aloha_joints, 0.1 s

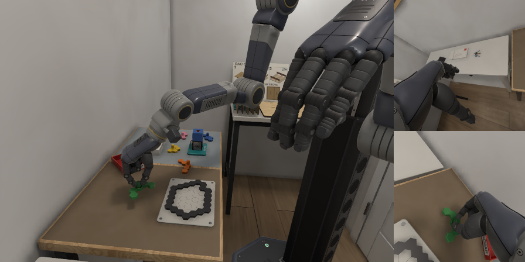R joints 2 18 -12 70 -15 -55 32, 566 -182 61, -1 0 -100, 96 -28 -1, 0, tips 15 37 124, 16 58 125, 7 45 63, -10 43 56, -22 42 51. L joints 4 31 -3 120 2 -114 0, 462 203 348, 0 0 -100, -100 0 0, 96, tips 15 12 123, 21 -106 124, 4 -106 125, -13 -107 122, -28 -104 102. Torso joints 751. Base. Camera 718 345 443, -50 -77 -39, -85 53 3
[0.069, 0.542, -0.047, 2.093, 0.040, -1.988, 0.008, 1.00, 0.015, 0.012, 0.123, 0.021, -0.106, 0.124, 0.004, -0.106, 0.125, -0.013, -0.107, 0.122, -0.028, -0.104, 0.102, 0.030, 0.319, -0.211, 1.222, -0.259, -0.969, 0.556, 0.00, 0.015, 0.037, 0.124, 0.016, 0.058, 0.125, 0.007, 0.045, 0.063, -0.010, 0.043, 0.056, -0.022, 0.042, 0.051, 0.751, 0.000, 0.000, 0.000]

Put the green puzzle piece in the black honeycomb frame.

[0.069, 0.541, -0.047, 2.093, 0.040, -1.988, 0.008, 1.00, 0.015, 0.012, 0.123, 0.021, -0.106, 0.124, 0.004, -0.106, 0.125, -0.013, -0.107, 0.122, -0.028, -0.104, 0.102, 0.066, 0.286, -0.220, 1.267, -0.152, -0.936, 0.370, 0.00, 0.017, 0.049, 0.120, 0.017, 0.047, 0.121, 0.007, 0.045, 0.063, -0.010, 0.044, 0.056, -0.021, 0.041, 0.051, 0.751, 0.000, 0.000, 0.000]
